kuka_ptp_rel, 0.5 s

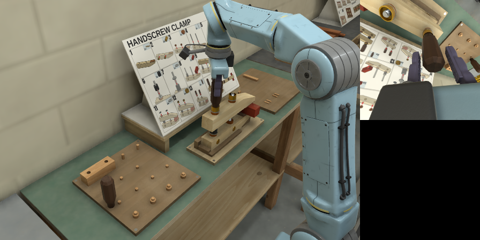R joints 12 10 -7 85 -31 103 88, 474 -131 221, 0 1 -100, -66 75 1, 43. Torso joints 299. Base. Camera 16 562 665, 53 -63 -57, -76 -65 0

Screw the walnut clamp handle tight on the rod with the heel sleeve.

PTP_REL {A1 2.76, A2 -0.40, A3 6.36, A4 0.51, A5 -0.76, A6 -0.47, A7 -53.32}
